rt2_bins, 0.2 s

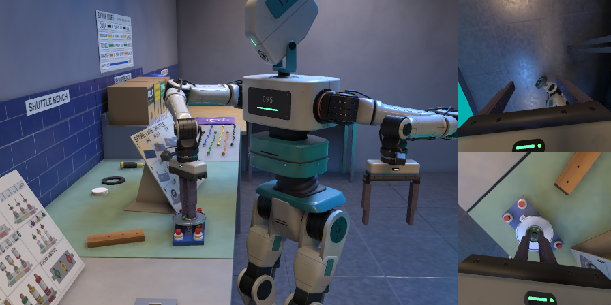R 502 19 62, 0 0 -100, 3 -100 0, 20. L 157 477 88, 0 0 -100, 75 -66 0, 111. Base. Camera 1224 1055 565, -63 -74 -24, -76 65 -1

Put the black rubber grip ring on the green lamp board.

0 128 128 133 128 128 128 201 128 128 128 128 128 128 34 128 128 128
